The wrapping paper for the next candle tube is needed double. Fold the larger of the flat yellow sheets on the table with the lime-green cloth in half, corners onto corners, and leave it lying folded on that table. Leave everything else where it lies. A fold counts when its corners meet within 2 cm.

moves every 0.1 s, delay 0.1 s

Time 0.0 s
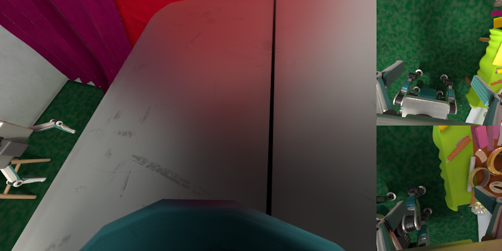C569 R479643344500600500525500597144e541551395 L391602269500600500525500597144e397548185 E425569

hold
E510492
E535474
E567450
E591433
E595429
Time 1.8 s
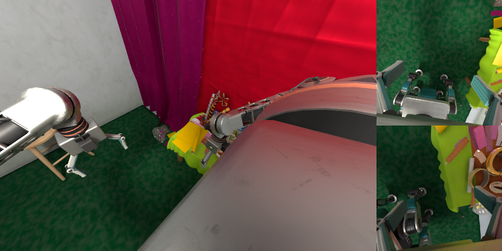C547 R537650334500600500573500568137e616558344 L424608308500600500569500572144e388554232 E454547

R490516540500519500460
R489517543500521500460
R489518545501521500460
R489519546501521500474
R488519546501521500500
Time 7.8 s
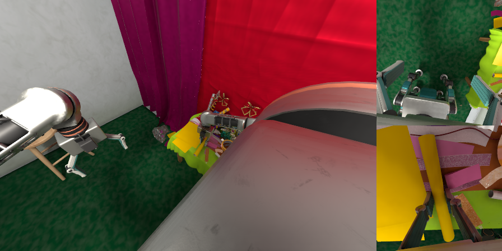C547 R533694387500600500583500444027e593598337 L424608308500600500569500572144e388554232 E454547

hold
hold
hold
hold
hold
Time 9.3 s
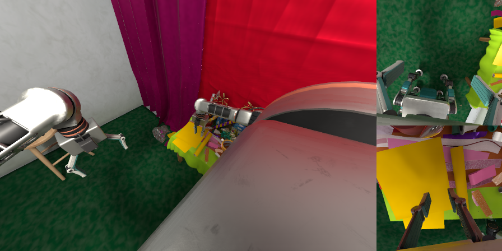C547 R522680402500600499583500444042e583595344 L424608308500600500569500572144e388554232 E454547

R475499534
R480499526
R488500518
R494500510
hold
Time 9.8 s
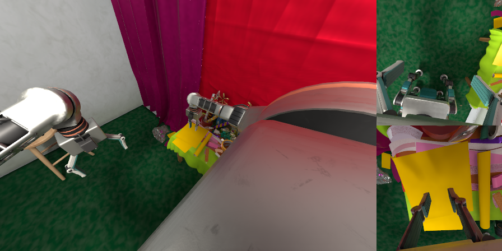C547 R513680415500600499583499444042e563594350 L424608308500600500569500572144e388554232 E454547

hold
hold
hold
R500508500500500500540
R500515500500500500540
R500521499500500500540
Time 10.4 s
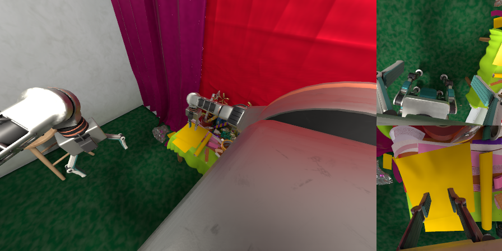C547 R513680416500600500583500444043e561594350 L424608308500600500569500572144e388554232 E454547

R500522500500500500540
R500521500500500500532
R500520500
R500519500
R500518500
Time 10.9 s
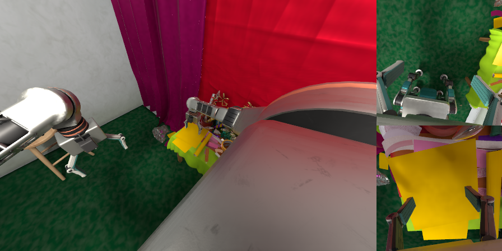C547 R513690415500600499583500444114e555595349 L424608308500600500569500572144e388554232 E454547

R500516499
R500513500
R500510500
R500508500
R501505500
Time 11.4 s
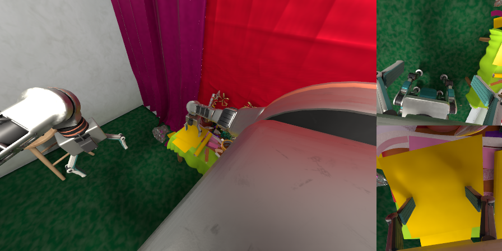C547 R513696415500600500583500444114e550596348 L424608308500600500569500572144e388554232 E454547

hold
hold
hold
R500502500
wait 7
R500502500500500500490
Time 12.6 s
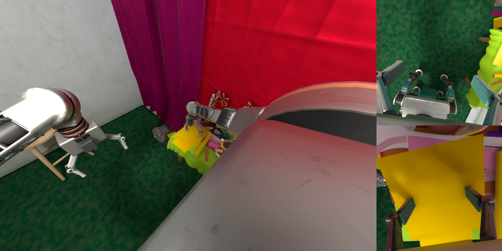C547 R513697415500600500583500444114e549596348 L424608308500600500569500572144e388554232 E454547

R500502500500500500490
R500502500500500500490
R500503500500500500490
R500504499500500500490
R500503499500500500490
R501504498500500500490
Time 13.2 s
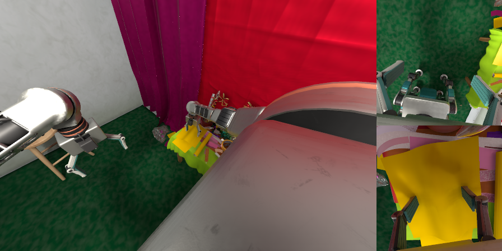C547 R513696416500600500583500444100e548595349 L424608308500600500569500572144e388554232 E454547

R501504498500500500490
R501504498500500500490
R501504498500500500490
R501504499500500500490
R501503499500500500490
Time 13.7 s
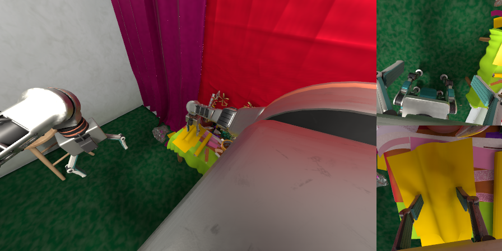C547 R513696416500600500583500444078e550596349 L424608308500600500569500572144e388554232 E454547

R501503499500500500490
R501503499500500500490
R501503499500500500490
R501503499500501500490
R501503499500501500490
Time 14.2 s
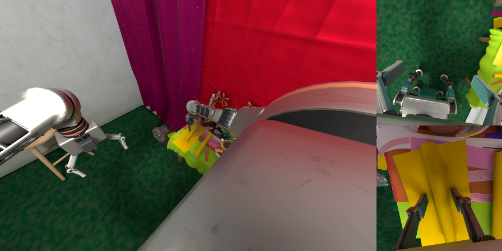C547 R513695416500600500583500445051e551596349 L424608308500600500569500572144e388554232 E454547

R501503499500500500490
R500503499500500500490
R500503499500500500490
R500502499500500500490
R500503499500500500490
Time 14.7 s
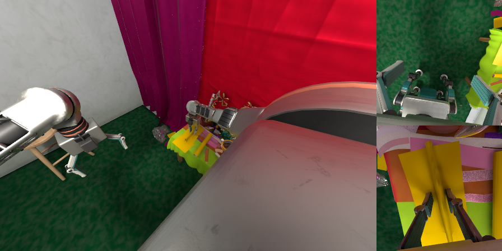C547 R513695416500600500583500444031e551596348 L424608308500600500569500572144e388554232 E454547

R500502499500500500490
R500502499500500500490
R500502500500500500496
R501502500
hold
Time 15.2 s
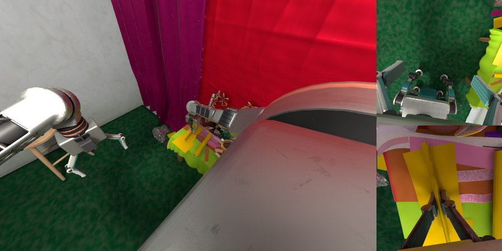C547 R513695415500600500583500444007e551596348 L424608308500600500569500572144e388554232 E454547

R501503500
hold
hold
R501502500
hold
hold
R501502500500500500495
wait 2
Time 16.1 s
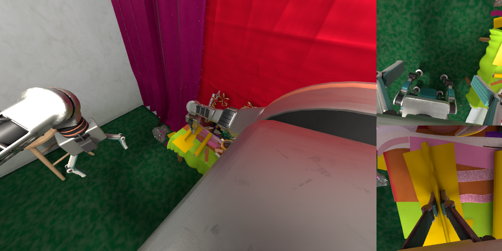C547 R513695416500600500583500444004e551596348 L424608308500600500569500572144e388554232 E454547

hold
R500501500
R500492500
R499480501
R497466502500500501500
R495460503501500503500
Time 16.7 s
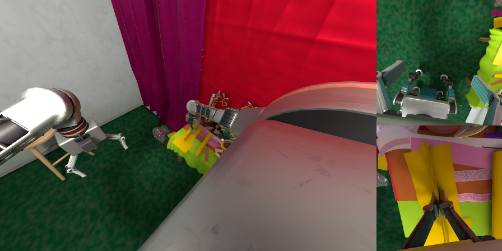C547 R513693415500600501583500444002e554596348 L424608308500600500569500572144e388554232 E454547

R495470503504500507500
R496484503507500512500
R497494502510500516500
R497497502512500519500
R496497502512500519500
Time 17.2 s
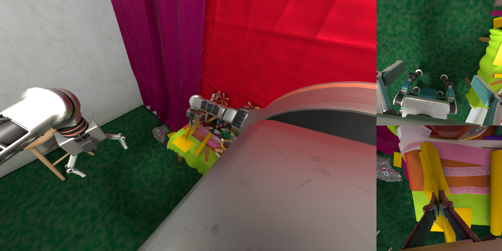C547 R511682417488599508582514445002e569597347 L424608308500600500569500572144e388554232 E454547

R496497502512500519500
R496497503512500519500
R496498502512499519500
R496497503513499519500
R496498503513500519500
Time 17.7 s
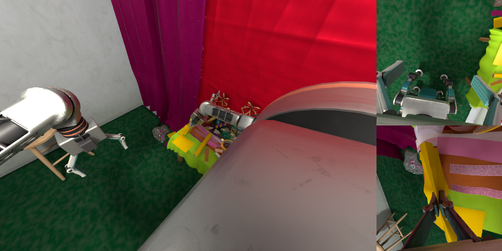C547 R509681418462589525574546450002e586600339 L424608308500600500569500572144e388554232 E454547

R496498503513500519500
R497498502512500519500
R497498502512500519500
R497498502512501518500
R497499503513501518500
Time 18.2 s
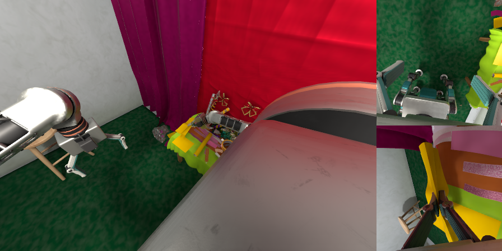C547 R507679419439569539557572462002e593605329 L424608308500600500569500572144e388554232 E454547

R498499504513501518500
R498500504513501518500
R497501504513501518500
R494505504513501517500
R492509505512500515500
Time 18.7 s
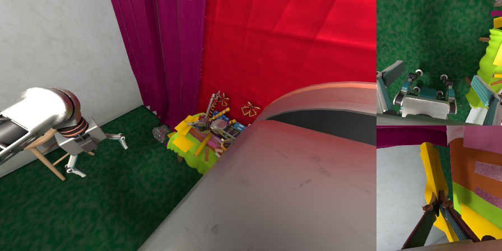C547 R506679420425545549537589474002e584617316 L424608308500600500569500572144e388554232 E454547

R492510504509500512500
R492508503507500509500
R495505501
hold
hold
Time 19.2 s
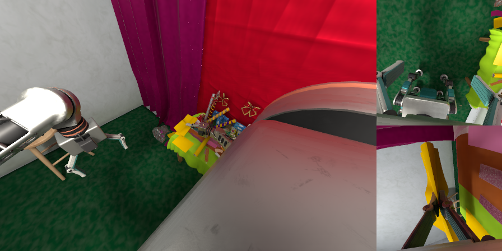C547 R503682422419521554518598488002e565620318 L424608308500600500569500572144e388554232 E454547

hold
R500500500
hold
R504502497499500500500
R512505492498500498500
R521508487497500496500
R525509484497500495500
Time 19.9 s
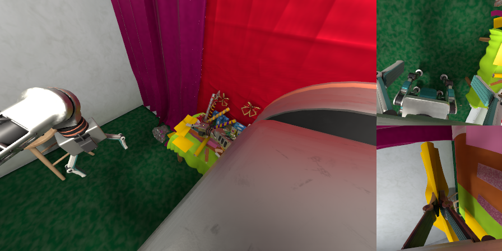C547 R504683421419523554519597487002e566621317 L424608308500600500569500572144e388554232 E454547

R526510483496500494500
R525510483494500492500
R523510484493500489500
R521510486492500488500e543490493
R518510488491500486500e544483503
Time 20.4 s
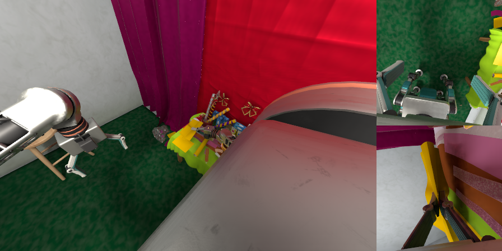C547 R515687414422535552529594480002e580622308 L424608308500600500569500572144e388554232 E454547

R515510489489499484500
R512509491488499483500
R509509492488499482500
R506509494488500482500
R505507496487500481500
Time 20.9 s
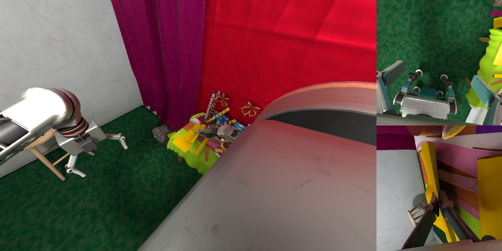C547 R521692410433560544550580467002e598611316 L424608308500600500569500572144e388554232 E454547

R505505498487500481500
R505505499487500481500
R503504500487501481500
R501503502487501480500
R500502502487501480500
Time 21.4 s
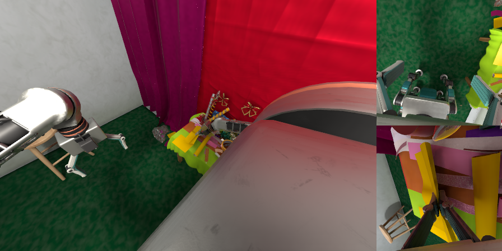C547 R522695408453583531569556454002e600599332 L424608308500600500569500572144e388554232 E454547

R499501503487501480500
R498501502487500481500
R497500502487500481500
R498500501488500481500
R498500501489500482500
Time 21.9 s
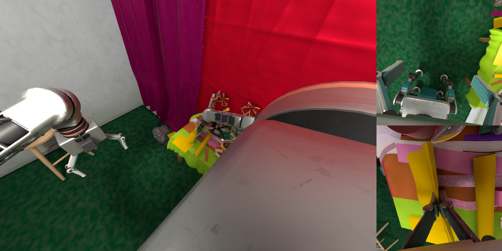C547 R522695409476596515580528447002e585598341 L424608308500600500569500572144e388554232 E454547

R499501500491500485500
R501502499493500489500
R502502498495500493500
hold
hold
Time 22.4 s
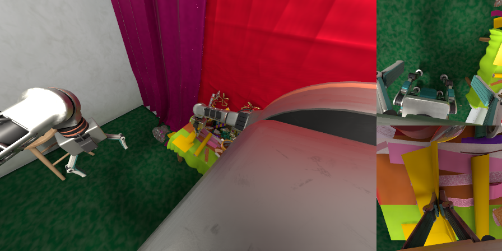C547 R522696409499600501583501444002e569597346 L424608308500600500569500572144e388554232 E454547

hold
hold
R508500494498500497540
R516498489496500494540
R517497489495500492540
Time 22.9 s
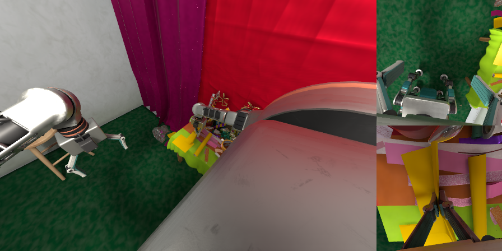C547 R523696408502600499583498444004e568597347 L424608308500600500569500572144e388554232 E454547

R512497492495500492540
R505499496496500495521
R502499498
R501491499
R500480500
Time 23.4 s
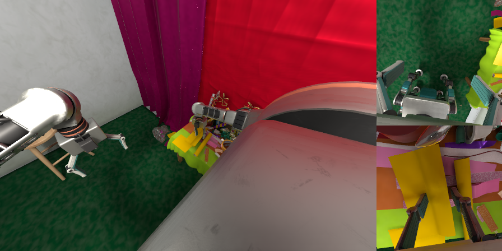C547 R527694406510599493582488445056e567597347 L424608308500600500569500572144e388554232 E454547

R500464500
R499454499
R499451497502500503500
R498453494504500507500
R498461492505500508500
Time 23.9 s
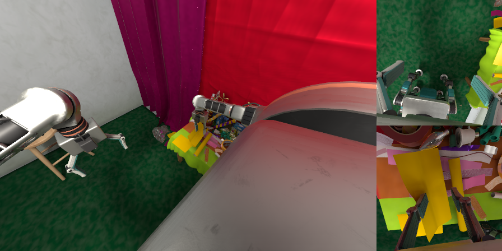C547 R527678405508600496583491444056e576592349 L424608308500600500569500572144e388554232 E454547

R498470493504500507500
R498483496
R499493498
hold
hold
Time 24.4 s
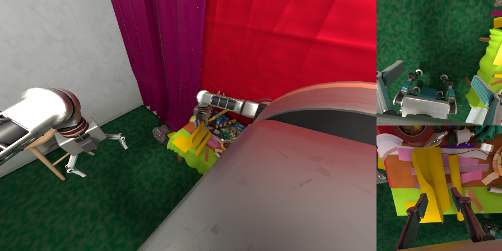C547 R526668403501600500583500444056e589586348 L424608308500600500569500572144e388554232 E454547

hold
hold
hold
hold
hold
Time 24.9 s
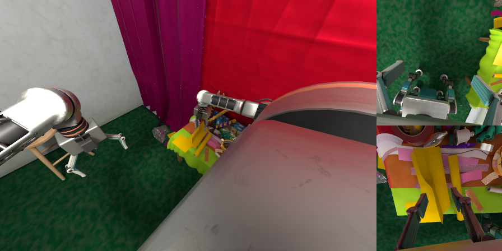C547 R526668403500600500583500444056e589586349 L424608308500600500569500572144e388554232 E454547

hold
R500500499500500501485
R504501491
R508502480
R513506468500500500500
R516512460
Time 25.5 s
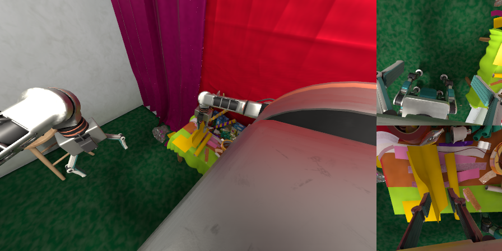C547 R528668399500600500583500444041e592586348 L424608308500600500569500572144e388554232 E454547

R516526464
R513539473
R508545485
R504544492
R502535497
